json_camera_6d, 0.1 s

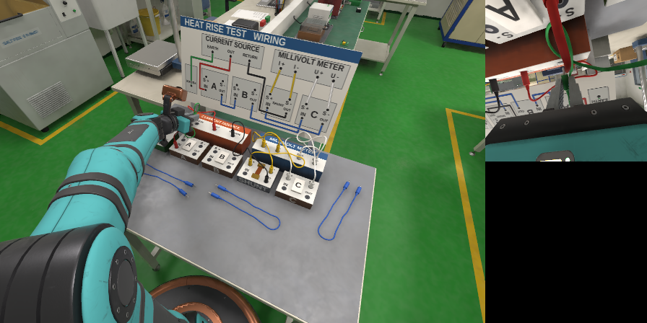R -186 -174 887, 45 -33 83, -86 -39 32, 12. Camera 1484, 2 -65 -76
{"arm": {"position": [-0.186, -0.174, 0.887], "rotation": [-0.221, 0.857, 0.465, -0.864, -0.393, 0.315], "gripper": 0.012}}

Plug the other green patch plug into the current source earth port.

{"arm": {"position": [-0.186, -0.171, 0.890], "rotation": [-0.221, 0.857, 0.465, -0.864, -0.393, 0.315], "gripper": 0.000}}
